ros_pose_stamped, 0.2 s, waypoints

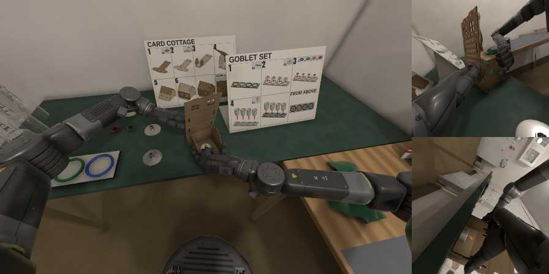R 460 20 46, 89 41 -21, -42 91 0, 75, tips 15 -21 119, 15 94 127, 6 43 73, -10 41 65, -21 40 59. L 524 140 39, -37 -40 -84, -13 92 -37, 30, tips 56 -103 75, 26 -143 97, 4 -153 102, -18 -144 98, -40 -122 87. Base. Head 3 40. Camera 163 5 473, 64 4 -77, 5 -100 -1
right_pose: {position: {x: 0.4596, y: 0.0199, z: 0.0460}, orientation: {x: -0.164, y: 0.760, z: 0.135, w: 0.614}}
right_gripper: {position: 0.0747}
right_thumb: {thumb_x: 0.0148, thumb_y: -0.0212, thumb_z: 0.1195}
right_index: {index_x: 0.0147, index_y: 0.0935, index_z: 0.1269}
right_middle: {middle_x: 0.0062, middle_y: 0.0434, middle_z: 0.0727}
right_ring: {ring_x: -0.0098, ring_y: 0.0408, ring_z: 0.0650}
right_little: {little_x: -0.0214, little_y: 0.0396, little_z: 0.0586}
left_pose: {position: {x: 0.5243, y: 0.1400, z: 0.0391}, orientation: {x: 0.025, y: -0.959, z: 0.201, w: 0.199}}
left_gripper: {position: 0.0302}
left_thumb: {thumb_x: 0.0558, thumb_y: -0.1032, thumb_z: 0.0750}
left_index: {index_x: 0.0262, index_y: -0.1434, index_z: 0.0969}
left_middle: {middle_x: 0.0041, middle_y: -0.1532, middle_z: 0.1019}
left_ring: {ring_x: -0.0178, ring_y: -0.1444, ring_z: 0.0978}
left_little: {little_x: -0.0396, little_y: -0.1220, little_z: 0.0866}
base: {forward: 0.0000, left: 0.0000, turn_left: 0.000}
head: {pan: 0.053, tilt: 0.699}

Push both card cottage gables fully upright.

right_pose: {position: {x: 0.4597, y: 0.0200, z: 0.0460}, orientation: {x: -0.164, y: 0.760, z: 0.136, w: 0.614}}
right_gripper: {position: 0.0729}
right_thumb: {thumb_x: 0.0152, thumb_y: -0.0214, thumb_z: 0.1195}
right_index: {index_x: 0.0140, index_y: 0.0929, index_z: 0.1270}
right_middle: {middle_x: 0.0061, middle_y: 0.0435, middle_z: 0.0721}
right_ring: {ring_x: -0.0098, ring_y: 0.0408, ring_z: 0.0652}
right_little: {little_x: -0.0206, little_y: 0.0399, little_z: 0.0580}
left_pose: {position: {x: 0.5217, y: 0.1385, z: 0.0389}, orientation: {x: 0.025, y: -0.959, z: 0.200, w: 0.199}}
left_gripper: {position: 0.0296}
left_thumb: {thumb_x: 0.0556, thumb_y: -0.1032, thumb_z: 0.0750}
left_index: {index_x: 0.0264, index_y: -0.1425, index_z: 0.0974}
left_middle: {middle_x: 0.0040, middle_y: -0.1532, middle_z: 0.1019}
left_ring: {ring_x: -0.0180, ring_y: -0.1444, ring_z: 0.0976}
left_little: {little_x: -0.0394, little_y: -0.1229, little_z: 0.0851}
base: {forward: -0.0001, left: 0.0001, turn_left: 0.000}
